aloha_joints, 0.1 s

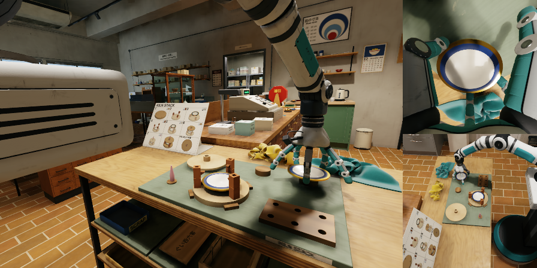R joints 22 70 60 0 50 -22, 696 -252 60, 0 0 -100, 100 1 0, 114, tips 0 -67 146, 103 -33 137, 38 52 146, -37 51 147, -101 -33 139. Torso joints 849. Base. Camera 40 -279 325, 81 54 -22, 55 -84 -4
[0.378, 1.218, 1.043, -0.002, 0.876, -0.382, 0.72, 0.000, -0.067, 0.146, 0.103, -0.033, 0.137, 0.038, 0.052, 0.146, -0.037, 0.051, 0.147, -0.101, -0.033, 0.139, 0.849, 0.000, 0.000, 0.000]

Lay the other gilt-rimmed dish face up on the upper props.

[0.378, 1.209, 1.050, -0.002, 0.878, -0.383, 0.62, 0.000, -0.056, 0.147, 0.102, -0.033, 0.137, 0.034, 0.045, 0.146, -0.032, 0.044, 0.146, -0.101, -0.033, 0.139, 0.849, 0.000, 0.000, 0.000]
